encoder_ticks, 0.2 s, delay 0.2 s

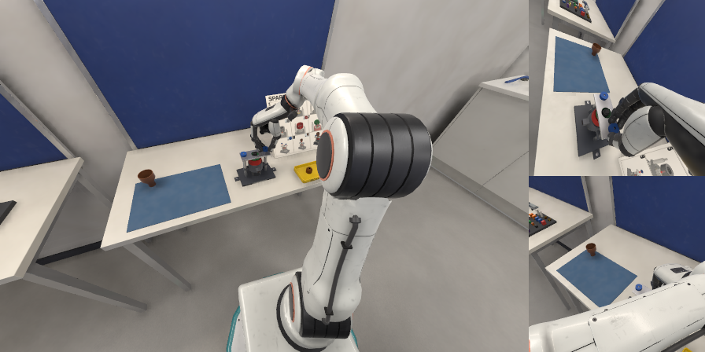R joints 16 10 93 14 82 -105, 606 -17 146, -1 0 -100, 58 82 0, 15, tips 20 44 176, 34 81 177, 8 81 177, -14 58 81, -31 59 73. Torso joints 364. Camera 20 136 592, 68 -17 -72, -25 -97 0
2229,2156,3102,2207,2979,853,15,20,44,176,34,81,177,8,81,177,-14,58,81,-31,59,73,364

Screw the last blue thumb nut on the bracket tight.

2199,2055,3220,2225,2746,1197,0,25,69,168,31,70,174,8,69,172,-14,61,79,-30,59,72,364
